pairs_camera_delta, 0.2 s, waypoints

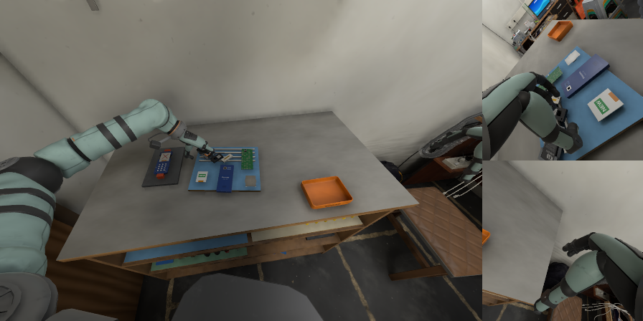R 488 -1 374, 2 65 76, 15 -75 65, 81, tips 13 -10 103, 18 89 104, 3 90 105. L -146 -7 587, 3 70 72, -100 5 0, 33, tips 13 -8 92, 13 -70 92, 5 -37 63. Base. Head 8 41. Camera 509, -2 -66 -75

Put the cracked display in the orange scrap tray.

R: position x=+0 y=+0 z=+0 rotation rx=+0.0 ry=+0.1 rz=-0.1 | L: position x=-48 y=-11 z=+12 rotation rx=+0.9 ry=-1.1 rz=-0.4 grip=+1 thumb thumb_x=+0 thumb_y=+0 thumb_z=+0 index index_x=+0 index_y=+0 index_z=+0 middle middle_x=+0 middle_y=+0 middle_z=+0 | base forward=+0 left=+0 turn_left=+0.0
